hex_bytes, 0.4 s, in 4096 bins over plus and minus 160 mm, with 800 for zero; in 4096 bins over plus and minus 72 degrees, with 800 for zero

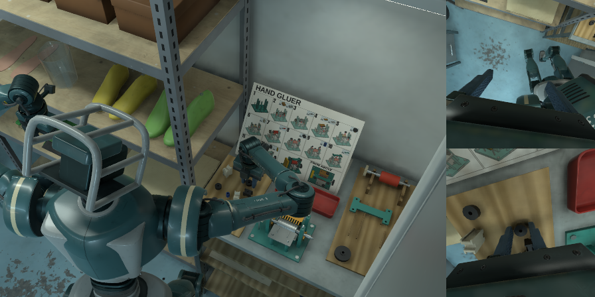R 64 1394 937, 0 100 0, 86 0 -50, 33. L -515 989 810, 0 100 0, 88 0 -47, 110. Base. Camera 1421, -2 79 62, 100 2 0

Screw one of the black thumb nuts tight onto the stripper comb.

7FE802807800800800D02800800800800800800000800800800
